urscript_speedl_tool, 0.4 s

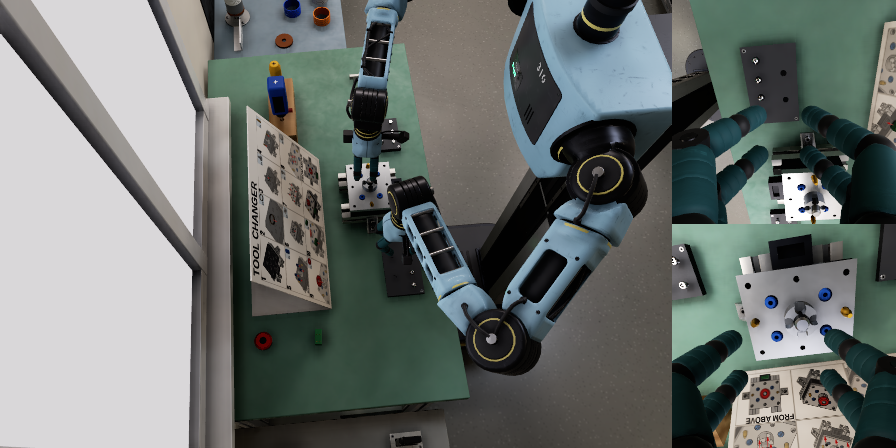R 45 1108 660, -1 100 -1, -5 -1 -100, 62, tips 18 -40 131, 19 39 132, -19 39 131, -19 -39 131. L 114 1090 442, 0 100 0, -100 0 0, 26, tips 19 21 131, 19 -21 131, -19 -21 131, -19 21 131. Base. Camera 2106, -2 91 41, 100 2 0

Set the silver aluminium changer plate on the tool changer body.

speedl(in_tool([-0.059, -0.087, -0.072, 0.00, -0.01, 0.67]), a=5) # right
rq_move(109) # right
set_thumb([0.000, 0.000, 0.000]) # right
set_index([0.000, 0.000, 0.000]) # right
set_middle([0.000, 0.000, 0.000]) # right
set_ring([0.000, 0.000, 0.000]) # right
speedl(in_tool([0.000, 0.000, 0.000, 0.00, 0.00, 0.00]), a=5) # left
rq_move(195) # left
set_thumb([0.000, 0.000, 0.000]) # left
set_index([0.000, 0.000, 0.000]) # left
set_middle([0.000, 0.000, 0.000]) # left
set_ring([0.000, 0.000, 0.000]) # left
set_base([0.000, 0.000, 0.000])
